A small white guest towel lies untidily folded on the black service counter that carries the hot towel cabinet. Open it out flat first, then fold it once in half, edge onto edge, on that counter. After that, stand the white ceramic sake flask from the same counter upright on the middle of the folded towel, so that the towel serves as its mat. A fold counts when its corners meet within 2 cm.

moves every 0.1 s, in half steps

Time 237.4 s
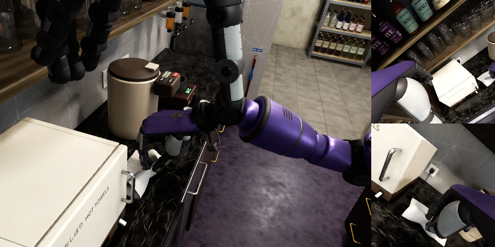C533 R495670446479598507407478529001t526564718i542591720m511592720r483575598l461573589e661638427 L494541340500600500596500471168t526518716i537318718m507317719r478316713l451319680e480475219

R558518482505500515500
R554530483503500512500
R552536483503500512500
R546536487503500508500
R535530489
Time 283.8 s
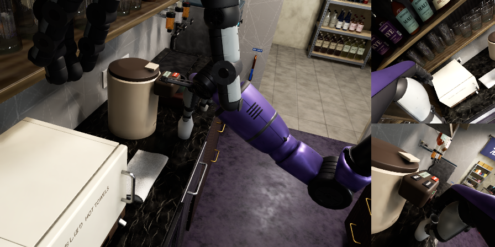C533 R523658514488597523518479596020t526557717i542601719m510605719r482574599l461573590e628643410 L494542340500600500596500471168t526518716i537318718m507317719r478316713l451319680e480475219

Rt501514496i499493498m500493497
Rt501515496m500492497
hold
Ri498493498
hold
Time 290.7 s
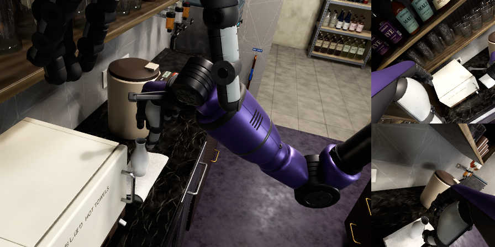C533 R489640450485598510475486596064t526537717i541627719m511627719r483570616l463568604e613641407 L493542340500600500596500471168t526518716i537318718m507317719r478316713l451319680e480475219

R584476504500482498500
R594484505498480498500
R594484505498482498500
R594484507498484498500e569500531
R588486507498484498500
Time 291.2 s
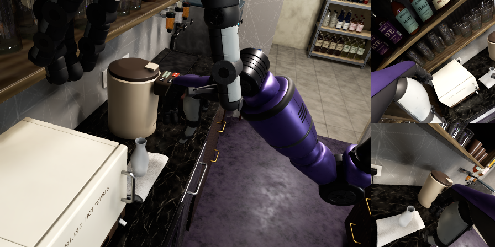C533 R512635451483598507458486590064t526537717i541627719m511627719r483570616l463568604e638643414 L493542340500600500596500471168t526518716i537318718m507317719r478316713l451319680e480475219

R556490504500490496500
R522498500500498496500
hold
hold
hold
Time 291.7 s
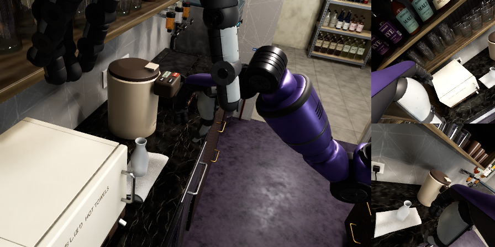C533 R519634451483598507454486588064t526537717i541627719m511627719r483570616l463568604e645643416 L493542339500600500596500471168t526518716i537318718m507317719r478316713l451319680e480475219

R506498501
hold
hold
hold
hold
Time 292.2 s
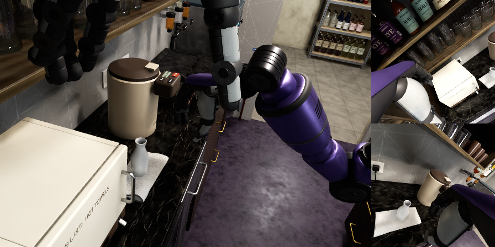C533 R519634451484598507454487588064t526537717i541627719m511627719r483570616l463568604e644643416 L493542340500600500596500471168t526518716i537318718m507317719r478316713l451319680e480475219

hold
hold
hold
hold
hold
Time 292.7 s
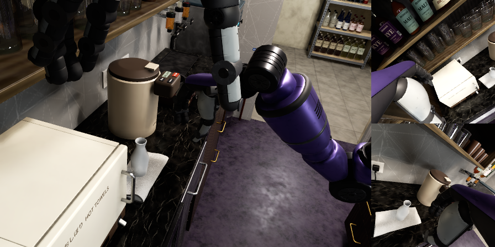C533 R519634451484598507454487588064t526537717i541627719m511627719r483570616l463568604e644643416 L493542340500600500596500471168t526518716i537318718m507317719r478316713l451319680e480475219

hold
hold
hold
hold
hold
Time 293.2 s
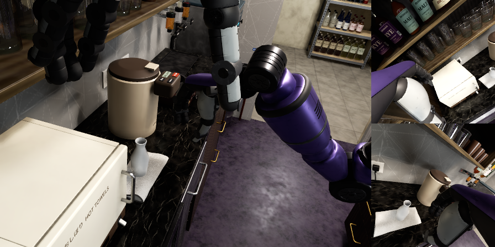C533 R519634451484598507454487588064t526537717i541627719m511627719r483570616l463568604e644643416 L493542340500600500596500471168t526518716i537318718m507317719r478316713l451319680e480475219

done
